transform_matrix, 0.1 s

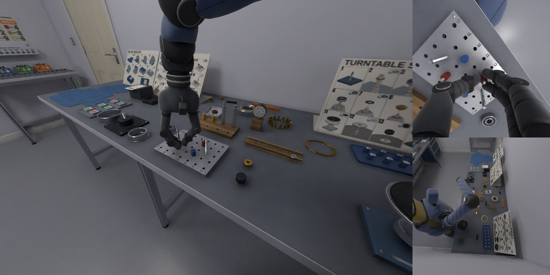R 517 58 48, -1 8 -100, -15 99 8, 2, tips 0 -13 176, 15 11 177, -15 13 178. Base. Head -3 34. Camera 142 -7 314, 83 -4 -56, -5 -100 0
matrix: -0.988 -0.151 -0.010 0.517 -0.151 0.985 0.080 0.058 -0.002 0.081 -0.997 0.048; gripper: 0.002; thumb: 0.000 -0.013 0.176; index: 0.015 0.011 0.177; middle: -0.015 0.013 0.178
base: 0.000 0.000 0.000
head: -0.053 0.594

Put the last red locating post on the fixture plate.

matrix: -0.988 -0.151 -0.010 0.517 -0.151 0.985 0.080 0.059 -0.003 0.081 -0.997 0.047; gripper: 0.000; thumb: 0.000 -0.007 0.174; index: 0.015 0.009 0.177; middle: -0.015 0.006 0.175
